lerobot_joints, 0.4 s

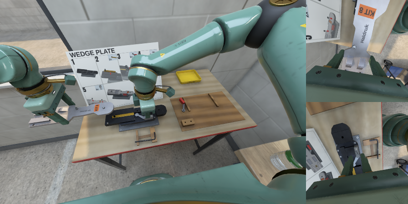R joints 115 16 -112 112 -103 81 -22, 389 -28 102, 0 0 -100, -100 -2 0, 23. L joints 103 63 -92 121 129 -111 5, 418 278 142, 0 0 -100, -100 -2 0, 74. Torso joints 312. Base. Head -10 52. Camera 150 -13 481, 61 -11 -79, -17 -98 0
{"right_j1.pos": 115.5, "right_j2.pos": 15.6, "right_j3.pos": -111.9, "right_j4.pos": 112.4, "right_j5.pos": -103.1, "right_j6.pos": 80.7, "right_j7.pos": -22.4, "right_grip.pos": 21, "left_j1.pos": 102.6, "left_j2.pos": 62.6, "left_j3.pos": -91.5, "left_j4.pos": 120.5, "left_j5.pos": 129.3, "left_j6.pos": -111.2, "left_j7.pos": 5.0, "left_grip.pos": 67, "t1.pos": 312.1, "forward.pos": 0.0, "left.pos": 0.0, "turn_left.pos": 0.0, "pan.pos": -9.9, "tilt.pos": 52.0}

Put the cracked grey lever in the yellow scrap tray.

{"right_j1.pos": 112.9, "right_j2.pos": 14.7, "right_j3.pos": -113.5, "right_j4.pos": 112.0, "right_j5.pos": -105.6, "right_j6.pos": 78.7, "right_j7.pos": -20.4, "right_grip.pos": 21, "left_j1.pos": 102.8, "left_j2.pos": 62.6, "left_j3.pos": -91.5, "left_j4.pos": 120.5, "left_j5.pos": 129.5, "left_j6.pos": -111.3, "left_j7.pos": 5.1, "left_grip.pos": 58, "t1.pos": 312.2, "forward.pos": 0.2, "left.pos": -0.1, "turn_left.pos": 0.0, "pan.pos": -9.9, "tilt.pos": 51.8}
